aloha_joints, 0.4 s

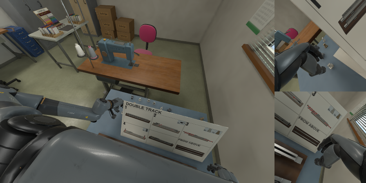R joints -29 116 -69 134 -68 -50 157, 155 -355 128, -1 0 -100, 100 -9 -1, 29, tips 17 24 123, 26 69 125, 6 70 124, -13 40 66. L joints 22 85 -83 125 -16 -32 92, 379 234 88, -1 0 -100, -95 32 1, 29, tips 17 -24 124, 26 -70 125, 6 -70 124, -13 -40 66. Torso joints 738. Base. Camera 121 20 742, 56 17 -81, 29 -96 0
[0.376, 1.488, -1.450, 2.184, -0.279, -0.566, 1.614, 0.30, 0.017, -0.024, 0.124, 0.026, -0.070, 0.125, 0.006, -0.070, 0.124, -0.013, -0.040, 0.066, -0.514, 2.022, -1.198, 2.332, -1.194, -0.871, 2.736, 0.31, 0.017, 0.024, 0.123, 0.026, 0.069, 0.125, 0.006, 0.070, 0.124, -0.013, 0.040, 0.066, 0.738, 0.000, 0.000, 0.000]

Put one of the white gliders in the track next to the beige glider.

[0.355, 1.439, -1.442, 2.122, -0.309, -0.552, 1.624, 0.31, 0.017, -0.024, 0.124, 0.025, -0.069, 0.125, 0.006, -0.070, 0.124, -0.013, -0.040, 0.066, -0.513, 2.022, -1.197, 2.331, -1.193, -0.869, 2.735, 0.31, 0.017, 0.024, 0.123, 0.025, 0.069, 0.125, 0.006, 0.070, 0.124, -0.013, 0.040, 0.066, 0.738, 0.000, 0.000, 0.000]
